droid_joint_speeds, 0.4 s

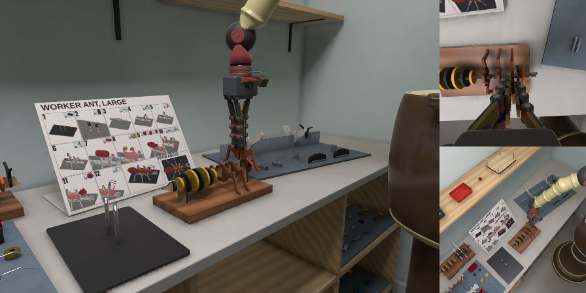R joints -54 22 41 82 0 35 33, 371 465 153, 0 -1 -100, 35 -94 1, 5. Torso joints 352. Base. Camera -431 849 338, 90 -36 -23, -37 -93 0

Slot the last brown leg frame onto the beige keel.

[0.00, 0.02, 0.01, -0.01, 0.00, -0.02, 0.00, 1.00, 0.000, 0.000, 0.000, 0.000]
